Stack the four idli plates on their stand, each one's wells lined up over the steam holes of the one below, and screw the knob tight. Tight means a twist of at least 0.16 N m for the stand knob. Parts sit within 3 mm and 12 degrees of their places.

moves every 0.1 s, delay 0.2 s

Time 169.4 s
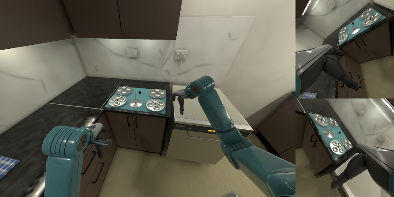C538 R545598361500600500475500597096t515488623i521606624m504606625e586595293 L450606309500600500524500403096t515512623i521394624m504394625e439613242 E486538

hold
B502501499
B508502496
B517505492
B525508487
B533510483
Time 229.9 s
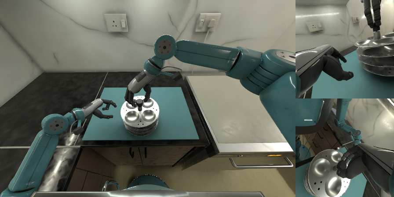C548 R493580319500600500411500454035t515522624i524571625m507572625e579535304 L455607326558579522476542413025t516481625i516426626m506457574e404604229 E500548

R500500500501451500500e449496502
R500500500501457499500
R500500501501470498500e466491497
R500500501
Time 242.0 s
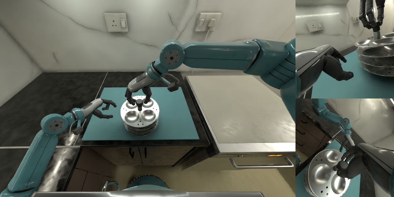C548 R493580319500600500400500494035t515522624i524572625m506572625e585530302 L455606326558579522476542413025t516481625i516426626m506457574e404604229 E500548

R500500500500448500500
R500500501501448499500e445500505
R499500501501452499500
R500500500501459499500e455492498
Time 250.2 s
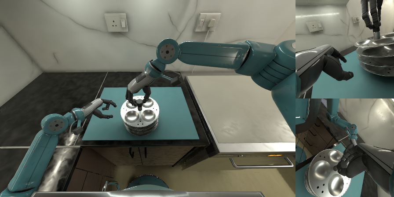C548 R493580319501600500401501488024t515528624i524566625m506567625e582530303 L455606326558579522476542413025t516481625i516426626m506457574e404604229 E500548

R500500500500538501500t502519494i499490497m500490496
R500500500500538500500t501515496i499492498m500491497e492483497
R500500500500541500500t501514496e491506505
R500500500500545500500t501513497i498493498m500491497e483511509
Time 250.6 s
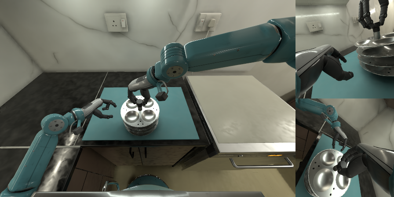C548 R493580319500600500411500545024t515528624i524566625m506567625e584514299 L455606326558579522476542413025t516481625i516426626m506457574e404604229 E500548

R500500500500550500500
R500500500500554500500t501514496
R500500501500557500500e448491503
R500500501500557500500
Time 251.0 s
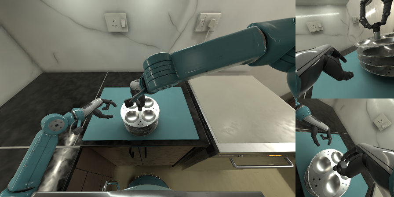C548 R492580319500600500459500591025t515527624i524566625m506567625e577515301 L455606326558579522476542413025t516481625i516426626m506457574e404604229 E500548

R500500500501557499500t501516496i499492498
R500500500501557499500t501518495i499491498m500491497e454516501
R501500500500556500500
R501500500500555500500
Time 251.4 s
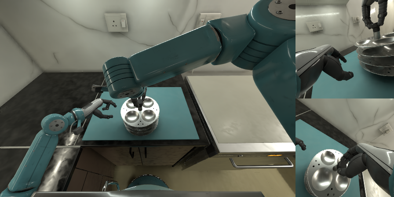C548 R492580319500600500540500591025t515527624i524566625m506567625e555514302 L455606326558579522476542413025t516481625i516426626m506457574e404604229 E500548

R501501500500549499500i499492498
R500500500500540499500t502517496e477505494
R500500500501524500500
R500500500501509500500t501515496i498493498m499492497
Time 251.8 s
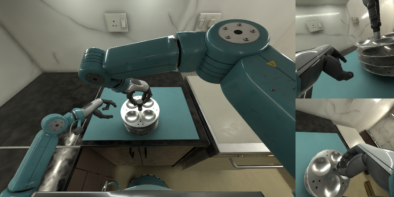C548 R493580319500600499592500538024t515527624i524566625m507566625e540522301 L455606326558579522476542413025t516481625i516426626m506457574e404604229 E500548

Rt501514496i498494498
Rt501513496m499493497
Rt501511498i499495499m500494498
Rt500504499i500498499m500498499
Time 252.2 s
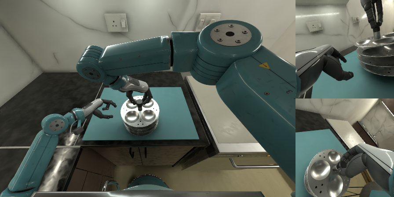C548 R492580320500600500597500525025t515527624i524566625m506566625e537522300 L455607326558579522476542413025t516481625i516426626m506457574e404604229 E500548

R501500500500498500500t500499500i501500500m500501500
R500500500500489500500t500499500i500501500m500501500
R500500500500478500500t500499500i500502500m500502500e510490501
R500501499500465500500t500498500i500503500m500503500
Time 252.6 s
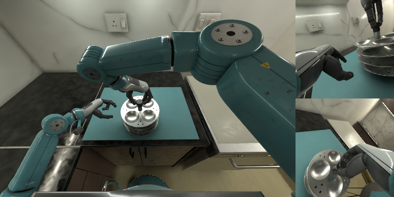C548 R493580320500600500596500528027t516525624i524567625m506567625e537522300 L455607326558579522476542413025t516481625i516426626m506457574e404604229 E500548

R500500499500454500500t499497500i500504500m500504500e528497507 Le500501500
R500500500500450500500
R500500500500449500500e539503507
R500500499500449500500e544505506
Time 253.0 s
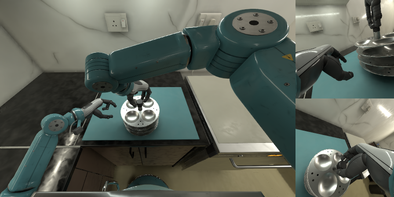C548 R492580319500600500567500574033t515522624i524570625m506571625e544519302 L455606326558579522476542413025t516481625i516426626m506457574e404604229 E500548

R500500499499449500500
R501500500499449500500
R501500500499449500500
R501500500500449501500
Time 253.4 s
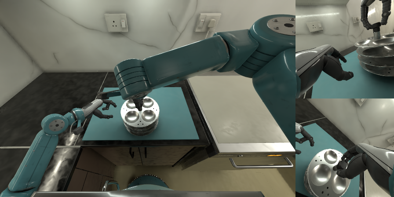C548 R492581319501600500498500600035t515521624i524571625m506572625e562520304 L455607326558579522476542413025t516481625i516426626m506457574e404604229 E500548

R501500500500449501500e542511493
R501500500499451500500
R500500501499454500500
R500500502499456501500
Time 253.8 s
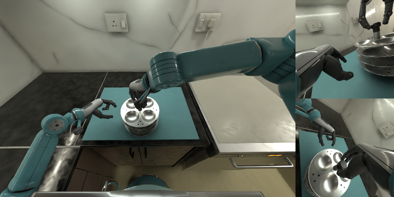C548 R493580319501600501430500571035t515521624i524571625m506572625e581524303 L455606326558579522476542413025t516481625i516426626m506457574e404604229 E500548

R500500501499457501500
R500500501499457501500e494515504
R500501501500454500500
R500500501500451500500
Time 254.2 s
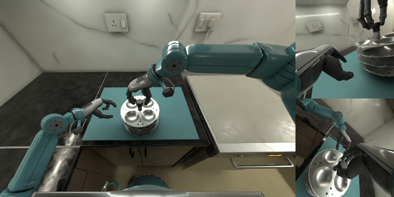C548 R493580319500600500401500515035t515521624i524572625m506572625e587530302 L455606326558579522476542413025t516481625i516426626m506457574e404604229 E500548

R500500500500449500500
R500500500500449500500e457509509
R499500500500449500500
R499500501501449500500
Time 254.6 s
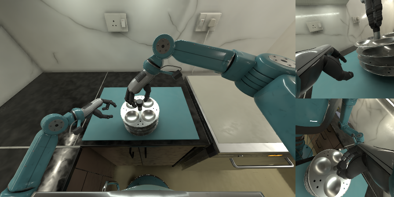C548 R493580319500600500416499446035t515521624i524572625m506572625e577538305 L455606326558579522476542413025t516481625i516426626m506457574e404604229 E500548

R500500500501454499500
R500500500501463499500e460490497
R500500500501479499500
R501500500501492499500
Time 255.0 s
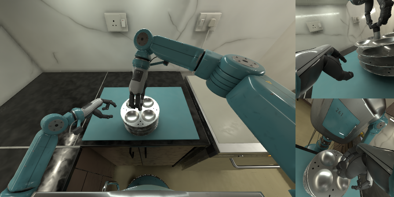C548 R493580319499600499470499405035t515521624i524572625m506572625e557539306 L455606326558579522476542413025t516481625i516426626m506457574e404604229 E500548

hold
hold
Rt500504500i500497500m500496500
R500500500500503499500t500506500i500495500m500495500e503494500
R500500500500516499500m500495500e517495501
